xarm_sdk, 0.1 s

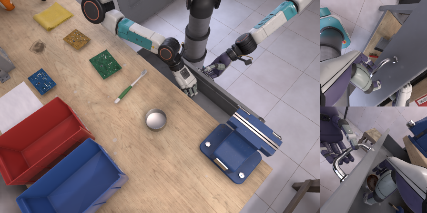R 283 -54 30, 0 0 -100, 71 71 0, 68, tips 16 5 122, 21 89 123, 3 89 123, -12 89 120, -28 89 104. L 224 27 52, 42 -90 9, -6 6 100, 37, tips 15 -22 122, 21 -76 123, 4 -73 123, -13 -73 119, -27 -73 108. Camera 711 -132 782, -40 -6 -91, -3 100 -5
right.set_servo_cartesian([282.8, -54.4, 30.2, -180.0, 0.2, 135.1])
right.set_gripper_position(624)
right.move_thumb(15.5, 5.5, 122.3)
right.move_index(20.9, 88.8, 122.8)
right.move_middle(3.4, 88.9, 123.3)
right.move_ring(-12.3, 89.5, 119.5)
right.move_little(-28.2, 89.3, 104.2)
left.set_servo_cartesian([224.1, 27.0, 51.6, 85.1, -1.8, 25.3])
left.set_gripper_position(337)
left.move_thumb(14.6, -22.4, 122.3)
left.move_index(21.1, -76.1, 123.1)
left.move_middle(3.6, -72.6, 122.8)
left.move_ring(-12.8, -72.7, 119.5)
left.move_little(-27.3, -73.4, 107.8)

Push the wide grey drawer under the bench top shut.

right.set_servo_cartesian([283.0, -54.5, 58.9, -179.9, 0.3, 135.1])
right.set_gripper_position(622)
right.move_thumb(15.6, 5.4, 122.3)
right.move_index(20.8, 89.1, 123.2)
right.move_middle(3.4, 89.1, 123.3)
right.move_ring(-12.3, 89.7, 119.5)
right.move_little(-28.2, 89.6, 104.4)
left.set_servo_cartesian([224.1, 27.1, 51.6, 85.1, -1.8, 25.3])
left.set_gripper_position(320)
left.move_thumb(14.6, -22.5, 122.3)
left.move_index(21.1, -73.1, 123.1)
left.move_middle(3.5, -72.3, 122.6)
left.move_ring(-12.8, -72.2, 119.3)
left.move_little(-27.2, -73.8, 108.0)
